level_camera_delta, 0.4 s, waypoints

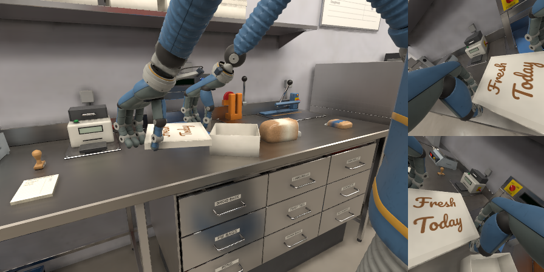R -31 222 920, -6 100 4, -83 -7 56, 44, tips 25 40 198, 36 112 200, 7 108 199, -22 106 194. L -195 225 683, -5 100 2, 83 5 -56, 46, tips 24 -39 198, 36 -112 199, 7 -111 199, -22 -107 194. Camera 1274, -1 30 95, 100 2 0

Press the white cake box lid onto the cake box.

R599493552500513499485t503506499i501494499m500500500r500500500 L578490580501514500485t507493499i501504500m500500500r500500500
